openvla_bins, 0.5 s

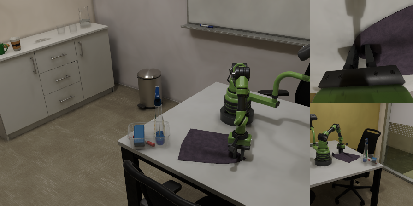R 377 235 1566, 5 89 46, -94 -12 33, 20. Camera 960, -6 -89 -46

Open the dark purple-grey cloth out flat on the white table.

129 128 128 128 128 127 20
